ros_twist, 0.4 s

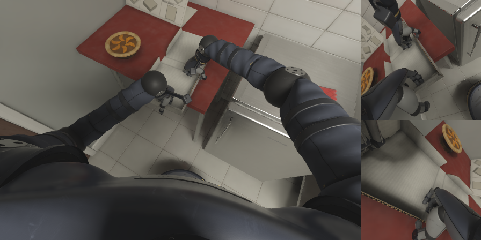R 618 27 865, 1 -34 -94, 38 87 -31, 27, tips 16 17 107, 17 74 104, 6 44 74, -10 40 66, -21 39 60. L 413 135 905, -26 16 -95, -95 16 28, 50, tips 15 -17 125, 25 -81 126, 7 -83 126, -10 -41 66, -21 -39 59. Base. Head 11 66. Camera 100 10 1499, 41 8 -91, 18 -98 0

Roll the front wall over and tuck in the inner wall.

right_twist: {linear: {x: -0.001, y: 0.001, z: 0.000}, angular: {x: 0.00, y: 0.00, z: 0.00}}
right_gripper: {position: 0.036}
right_thumb: {thumb_x: 0.000, thumb_y: 0.000, thumb_z: 0.000}
right_index: {index_x: 0.000, index_y: -0.003, index_z: 0.002}
right_middle: {middle_x: 0.000, middle_y: 0.000, middle_z: 0.000}
right_ring: {ring_x: 0.000, ring_y: 0.000, ring_z: 0.000}
right_little: {little_x: 0.000, little_y: 0.000, little_z: 0.000}
left_twist: {linear: {x: 0.063, y: -0.054, z: -0.008}, angular: {x: 0.13, y: -0.04, z: 0.02}}
left_gripper: {position: 0.032}
left_thumb: {thumb_x: 0.000, thumb_y: 0.000, thumb_z: 0.000}
left_index: {index_x: -0.001, index_y: 0.005, index_z: -0.003}
left_middle: {middle_x: -0.001, middle_y: 0.008, middle_z: -0.001}
left_ring: {ring_x: 0.000, ring_y: 0.000, ring_z: 0.000}
left_little: {little_x: 0.000, little_y: 0.000, little_z: 0.000}
cmd_vel: {linear: {x: -0.001, y: 0.000}, angular: {z: 0.002}}
head: {pan: 0.00, tilt: 0.00}
